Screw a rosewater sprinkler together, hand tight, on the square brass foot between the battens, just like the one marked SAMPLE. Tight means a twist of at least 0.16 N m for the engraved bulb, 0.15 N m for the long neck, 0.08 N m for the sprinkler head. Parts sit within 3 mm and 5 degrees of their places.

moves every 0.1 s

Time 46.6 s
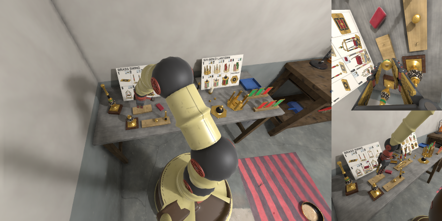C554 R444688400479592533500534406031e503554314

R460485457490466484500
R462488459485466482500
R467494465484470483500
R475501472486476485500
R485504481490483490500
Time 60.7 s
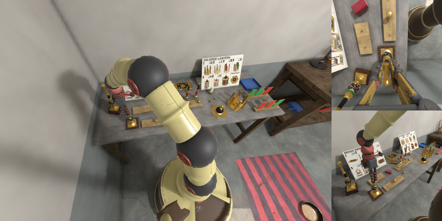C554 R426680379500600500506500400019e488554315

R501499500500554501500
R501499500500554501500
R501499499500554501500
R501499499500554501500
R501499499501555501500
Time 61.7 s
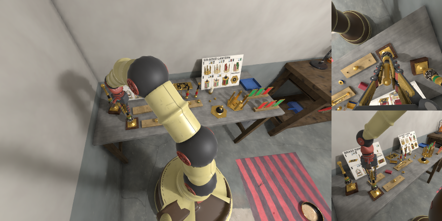C554 R426680379500600500408500540019e487554316

R501499499500554501500
R501499499501555501500
R501499499501555501500
R501499499501554501500
R501499499501554501500
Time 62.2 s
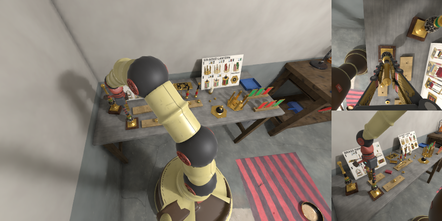C554 R426680379501600500486500599019e487554316

R501499499501554501500
R501499499501552501515
R501499500501540501512
R501499500500526501500
R501499500500513501500
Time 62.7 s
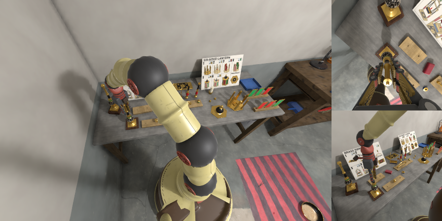C554 R426681379500600499556500583025e487554316

R502498499
R502498499501500500500
hold
hold
hold
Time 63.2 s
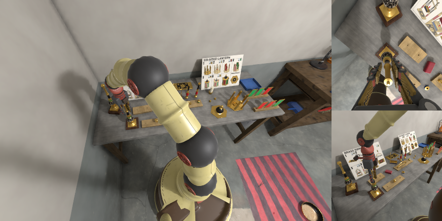C554 R426681379500600500557500582031e488554316

R502498500500476500500
R502498500500453500500
R502498499500445499500
R501498499500445499500
R501498499500445500500
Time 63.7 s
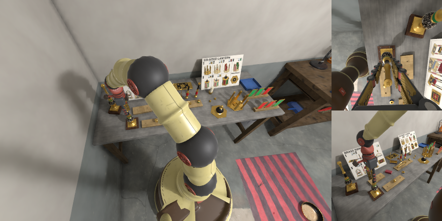C554 R426681379500600500474500597031e488554315

R502498500500445500500
R502498500500445499500
R501498500500444499500
R501499500499444499500
R502499499499445500500
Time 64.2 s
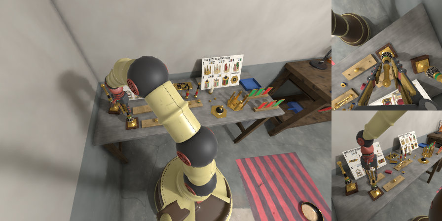C554 R426681379500600500404500526031e488554316

R502498499500445500500
R502498500500445500500
R501498500500444499500
R501498500500444499500
R501498499500445500500
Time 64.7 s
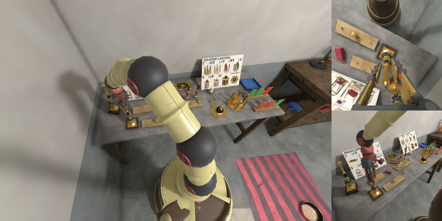C554 R426681379500600500429500430031e488554316

R502498499500445500500
R502498500500445500500
R501498500500445499500
R501499500500444499500
R501499499500447500482
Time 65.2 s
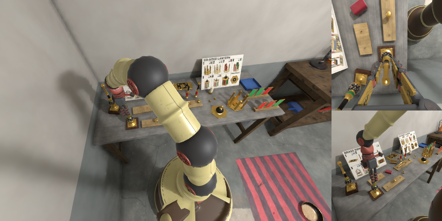C554 R426681379500600500525500403031e487554316

R502498499500460500500
R502498499500474500500
R501498500500487500500
hold
hold
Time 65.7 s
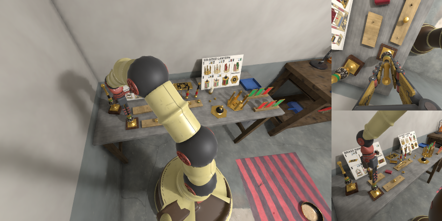C554 R426681379500600500555500417021e487554316

R502498499
hold
hold
R502498499500523500500
R502498499500546501490
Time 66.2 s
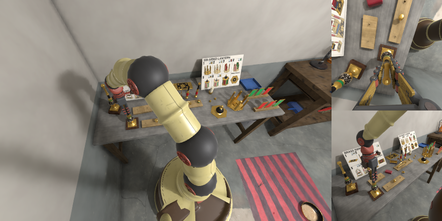C554 R426681379500600500534500406020e488554315

R502498499500555501500
R502498499500556501500
R502499499500556501500
R502499499500555501500
R502499499500555501500
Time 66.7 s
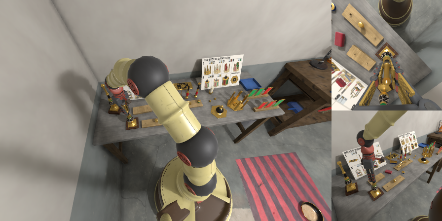C554 R426681379500600501436501423019e488554315

R502499499500555501500
R501499499500556501500
R501499499500556501500
R501499499500555501500
R501499499500555501500
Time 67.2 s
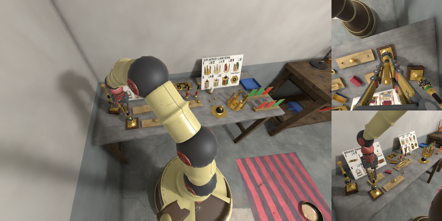C554 R426681379500600500401500516019e487554315

R501499499500556501500
R501499499500556501500
R501499499500555501500
R500499499500555501500
R500499499501556501500
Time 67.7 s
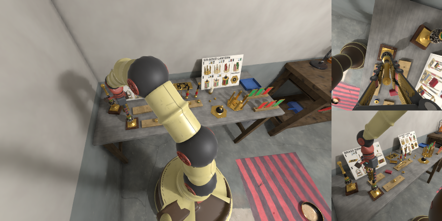C554 R426681379500600500465500594019e487554316

R500499499501556501500
R501499500501555501500
R501499500501553501514
R501499500501541501511
R501498500501526500500
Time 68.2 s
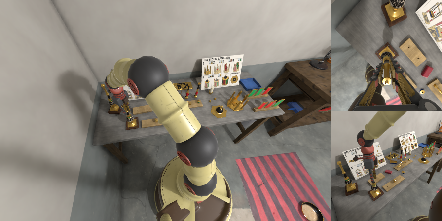C554 R426681379500600500551500586021e487554316

R501498499501512500500
R501498499
R502498500500500500500
R502498500
hold
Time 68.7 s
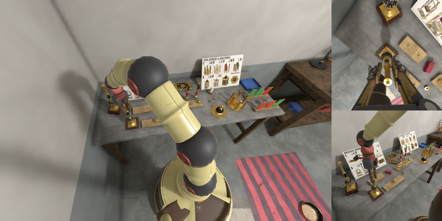C554 R426681379500600500557500582031e488554316

hold
R501498499500477500500
R501498500500454500500
R502498500500445500500
R502498500500445500500
